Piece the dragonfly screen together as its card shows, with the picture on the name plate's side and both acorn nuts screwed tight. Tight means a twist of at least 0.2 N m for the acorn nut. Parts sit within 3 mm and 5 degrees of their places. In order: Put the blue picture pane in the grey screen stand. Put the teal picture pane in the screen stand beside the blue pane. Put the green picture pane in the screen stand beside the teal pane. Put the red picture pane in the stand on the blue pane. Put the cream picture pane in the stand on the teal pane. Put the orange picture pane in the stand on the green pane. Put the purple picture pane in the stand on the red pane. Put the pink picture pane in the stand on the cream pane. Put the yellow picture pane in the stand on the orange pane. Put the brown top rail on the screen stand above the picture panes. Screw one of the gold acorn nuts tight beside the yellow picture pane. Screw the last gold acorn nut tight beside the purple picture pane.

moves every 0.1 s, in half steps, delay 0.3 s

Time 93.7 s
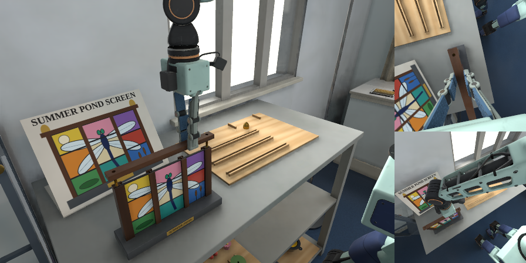C527 R494568378500600500562500421021e571458382

R500512500
R500512500
R500510500
R500510500
R500510500
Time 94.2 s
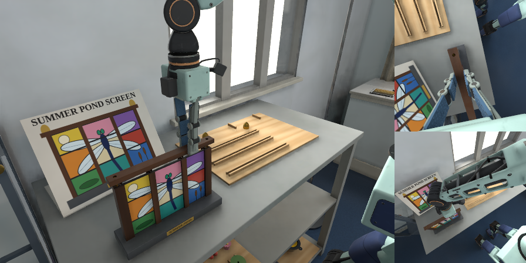C527 R494572378500600500562500421021e570459383

R500510500
R500510500
R500510500
R500500500
hold
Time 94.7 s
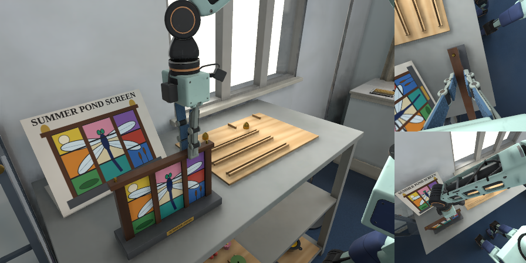C527 R494574378500600500562500421021e569460383

hold
hold
hold
hold
R500500500500500500519
hold
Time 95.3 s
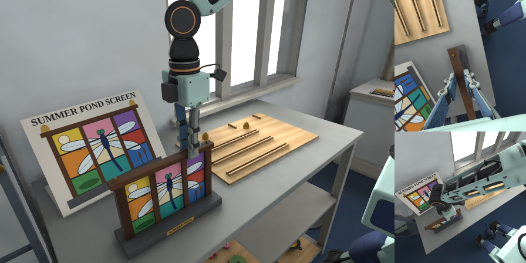C527 R494574378500600500561500421021e569460383

hold
hold
R500492500
R500472500
R502456517500496500500
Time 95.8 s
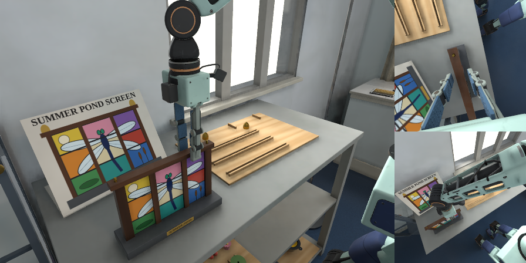C527 R494574378500600500562500421040e569460383

R507456553500488500500
R511472590500480500500
R514492612500474500500
R516510616498472499500
R515526615500472500500
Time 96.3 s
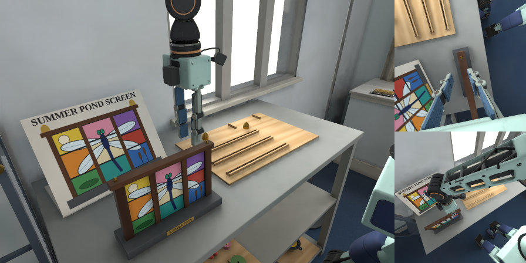C527 R495566386499600500566501425040e573458383

R515540615501474498500
R514550612503474500500
R514556607502476501500
R513560604502476501500
R514562602502474501500
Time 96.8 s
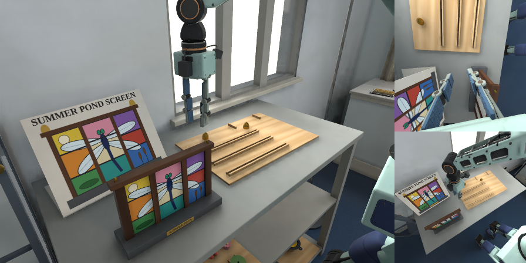C527 R499571417501600499583499444040e576465398

R514562602502474501500
R513562604502474501500
R512562603502474501500
R512564603502474501500e497582546
R512560598503474500500e495584539
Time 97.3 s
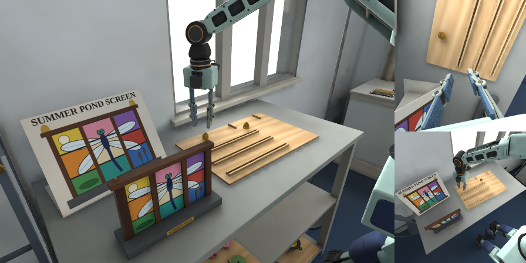C527 R502588446500600499594500466040e576481413

R509552586503478500500
R505538562502484501500
R502524540503490502500
R499508517
R498500503
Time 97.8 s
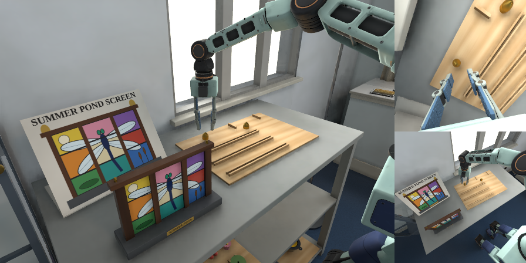C527 R506603471501600499599499488040e574503425

hold
hold
hold
hold
hold
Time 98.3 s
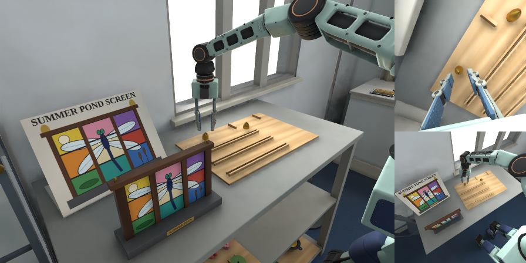C527 R506606475500600500600500491040e573508426

R500498500
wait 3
R498516503
R498530503
R496538502
R497536500500498500500
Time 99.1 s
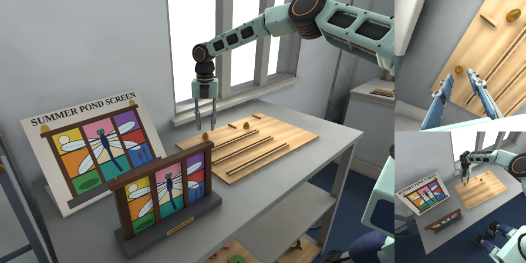C527 R506605475500600501600500491040e573507426

R500534500
R502528501500500500460
R502516501
hold
hold
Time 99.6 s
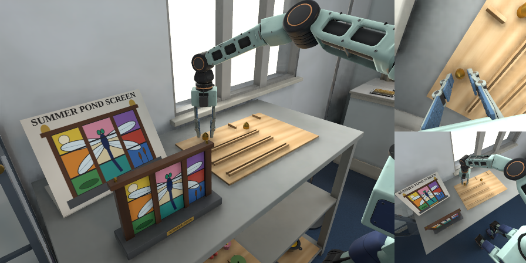C527 R505614475500600500600500491040e571514426

hold
hold
R500496500
R500478500
R500454497
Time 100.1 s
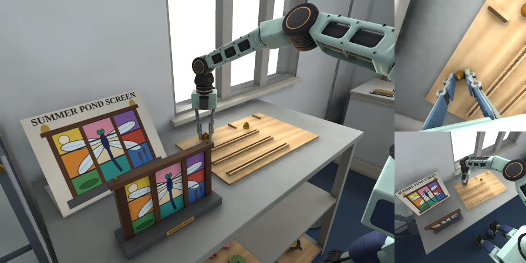C527 R505616475500600500600500491026e571515427

R493426482500496500500
R487410465500488500500
R479422433498478499500
R469442406498468499500
R465454395498464499500e501446476
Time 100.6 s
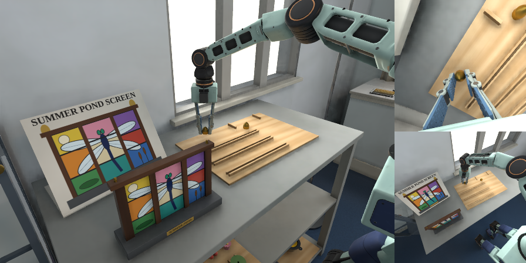C527 R505607474500600500600500492025e572508426

R464456393498464499500e500454474
R466456397498466499500e495460474
R464454393497466500500e490460470
R465456395497466500500e489464469
R465456392498464499500e486468469
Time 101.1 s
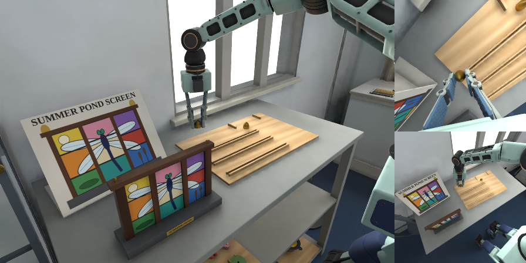C527 R497590450500600501598500521025e573491419

R465456395498464499500
R465454395498464499500
R464456393499464502500
R464456393499466502500
R465460392498466499500
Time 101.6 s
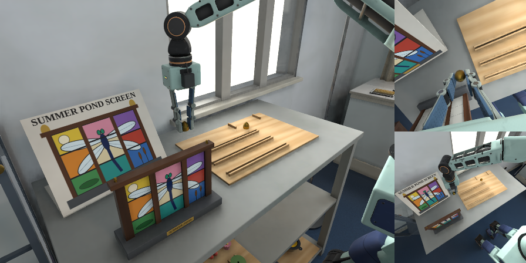C527 R488578421500600501586500551025e570481410

R463464391498464499500
R463474388500464500500
R463484388500464500500
R461494387499464502500
R463500388499464502500e451520462
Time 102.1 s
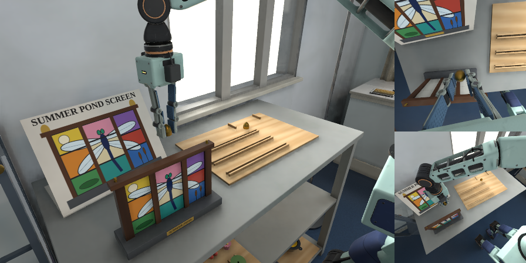C527 R478567391500600500564500577025e563476400

R465504392499466502500e449526461
R467506399500470500500e452526458
R474504422500476500500
R484502449499484502500
R493500477
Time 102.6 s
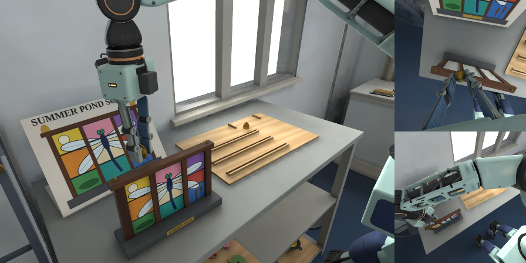C527 R468565361500600500535500594025e550480389

hold
R500500500
hold
hold
hold
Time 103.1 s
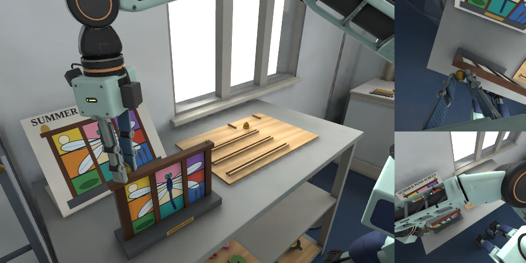C527 R464566349500600500522500597025e544483383

R484502505
R470504510
R471508508
R478510506
R488506503
hold
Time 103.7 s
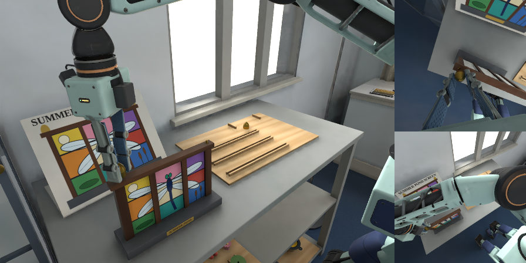C527 R460567350500600500523500597025e542486382

hold
hold
hold
hold
R501504498
R501508498
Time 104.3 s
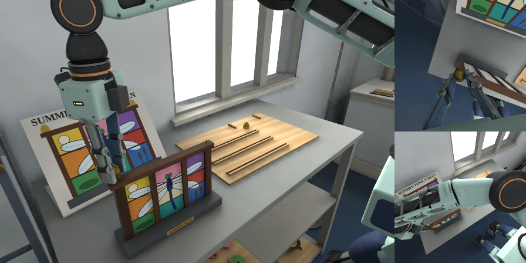C527 R458568350500600500523500597025e540488381

R500510500
R500510500
R500514500
R500500500
hold
hold
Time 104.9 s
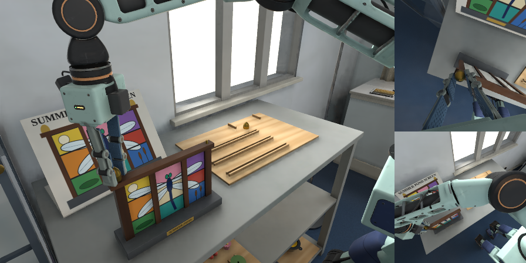C527 R458570350500600500523500597025e540488381

hold
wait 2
R501502498500548500500
R500504497500598500500
R500504497501618498500
R501504498501618498500
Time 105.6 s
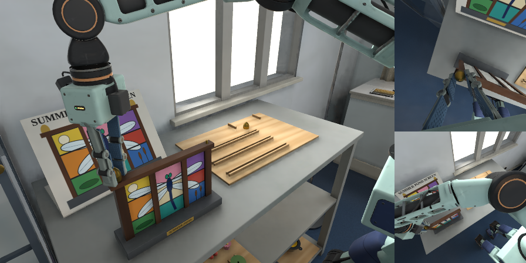C527 R458570350499600500523500597025e540488381

R501504498500618500500
R500504500501620498500e500488480
R500504500501620498500
R502504501501620498500
R502504501501618498500
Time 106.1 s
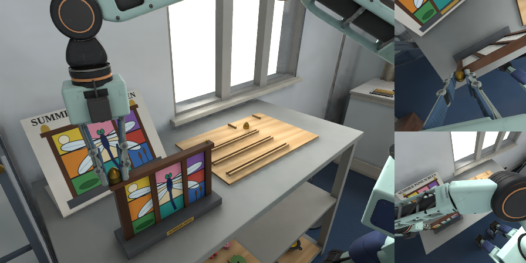C527 R458570350499600500595501531025e540483375

R502504501501618498500
R502504501501620498500e502492478
R502504501501618498500
R503504502501620498500
R503504502501618498500
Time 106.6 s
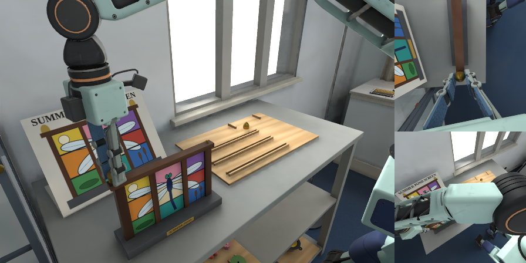C527 R457570350500600500569500427025e540480369

R504504501501620498500
R504504501501618498500
R504504501501620498500
R504504501501618498500
R504504501501618498500e502494478
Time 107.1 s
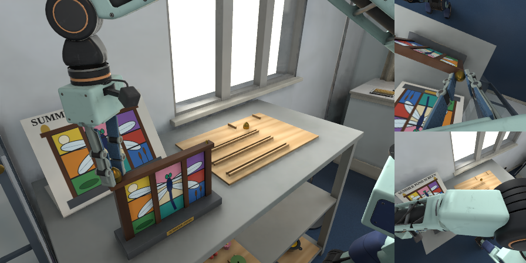C527 R457570350500600499465499406025e541477362

R504504501501618498500
R503502500501620498500
R503502500501618498500
R503502500503618500500
R503502500503620500500
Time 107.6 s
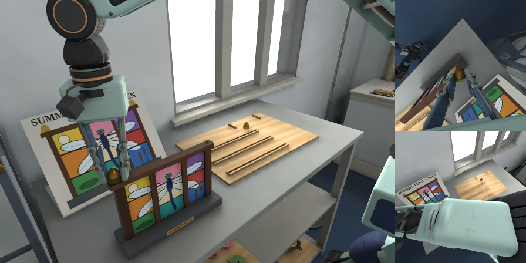C527 R457570351500600499400500491025e541475356

R503502500501620498500
R503502500500610500500
R502502501502570501500
R502502501501524498500
R502502501501504498500
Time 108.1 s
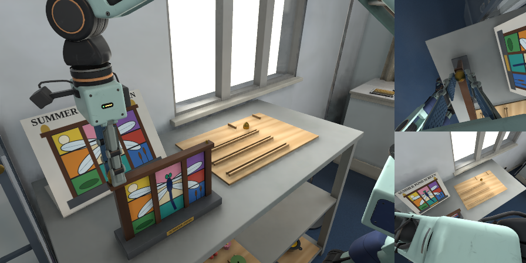C527 R458570350500600499448500586025e542474347

hold
hold
R502498501
R502494501
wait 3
R502498501500500500500
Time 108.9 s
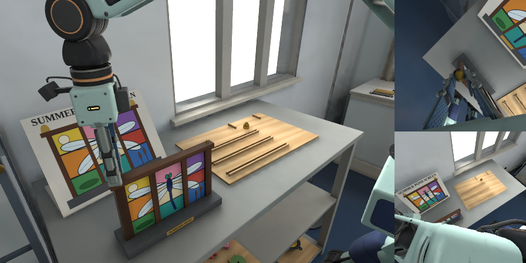C527 R458570350500600500478500597025e542474345

hold
hold
hold
R500500500500500500500
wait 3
R502498501500448500515
R502496501500398500509
R499496502500380500500
R498500499500380500500
R500502500498380499500
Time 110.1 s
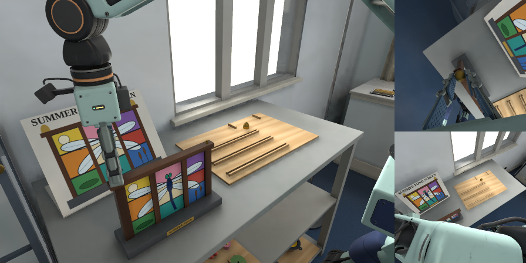C527 R458570350500600500454500589031e542474346

R500500500498382499500
R500500500500382500500
R498500499500380500500
R498500499498382499500
R500500500498382499500
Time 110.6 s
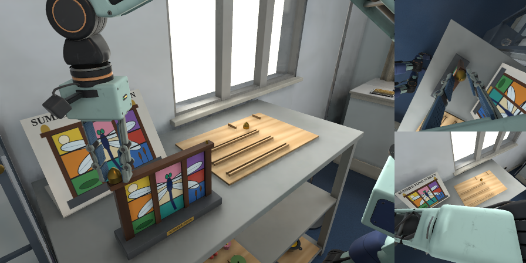C527 R458570350500600500400500497035e542475353

R502502501500380500500
R500500500500380500500e498510532
R498500499498382499500
R500500500498380499500
R501500498500384500500
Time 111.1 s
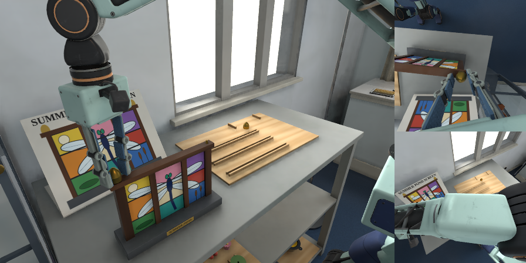C527 R458570350500600500459500409035e542476360

R501500498500382500500
R500502500498380499500
R499502502498380499500
R499500502500380500500
R500500500500382500500
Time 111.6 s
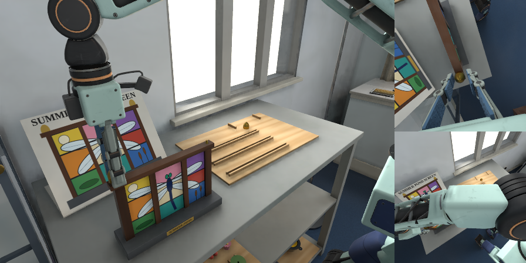C527 R458570350500600500564500423035e541479367

R500500497500382500500e496518528
R498500499500384500500
R500502500498382499500
R500500500498388499500
R500500500500418500500
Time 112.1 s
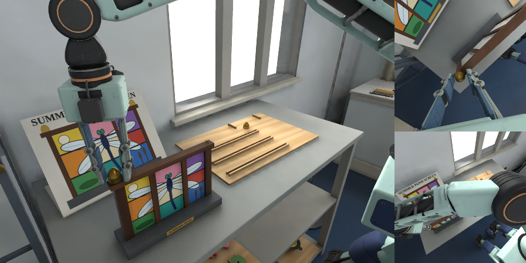C527 R458570350500600501597500525035e540483374

R500500500500454500485
R501500498500492500500
R500500500500526500500
R500500500500568500500
R500500500500602500500
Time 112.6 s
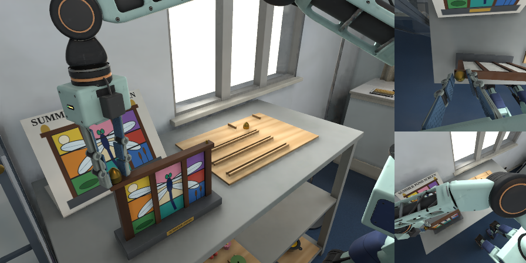C527 R458570350500600500555500583030e540486378

R500500500502614501500
R502500501502618501500e503484482
R502500501500620500500
R502500501501616498500
R502500501501618498500
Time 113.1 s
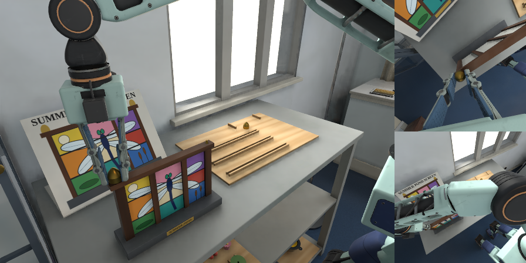C527 R458570350500600500598500519025e540483374

R504500501501618498500
R504500501501620498500
R504500501501620498500
R504500501501620498500
R503500500501620498500e502492478
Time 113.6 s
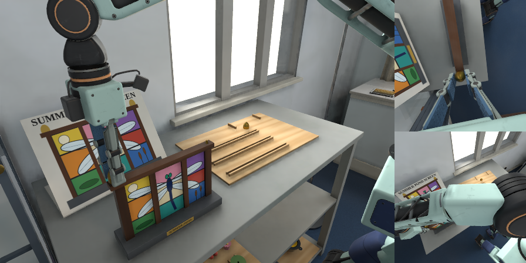C527 R457570350500600500560500420025e541479368

R504500498501618498500
R504500498500620500500
R504500498503620500500
R504500498501620498500
R504500498500620500500
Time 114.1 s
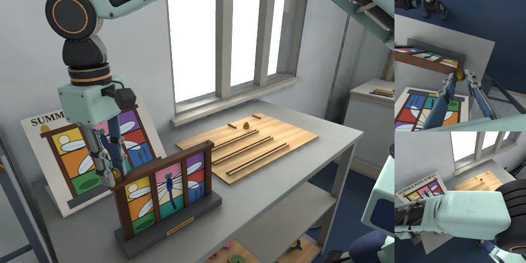C527 R457570350500600499454499411025e541477362

R502500497500620500500
R501500498501616498500
R501500498501618498500
R501500498502620501500e502498478
R501498498502620501500
